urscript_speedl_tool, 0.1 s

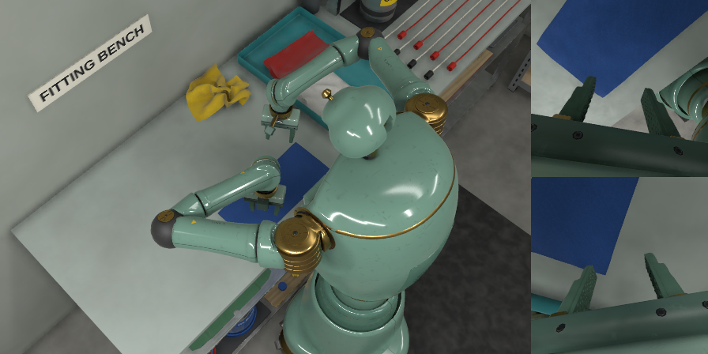R 54 1465 977, 0 100 -6, -98 1 18, 63. L 7 1467 726, 0 100 0, 98 0 -18, 59. Base. Camera 2330, 1 87 49, 100 -1 0

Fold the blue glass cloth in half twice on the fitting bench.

speedl(in_tool([0.046, 0.067, 0.041, 0.07, 0.10, -0.62]), a=5) # right
rq_move(112) # right
speedl(in_tool([0.054, 0.057, 0.040, 0.04, 0.08, -0.65]), a=5) # left
rq_move(117) # left
set_base([0.000, 0.000, 0.00])
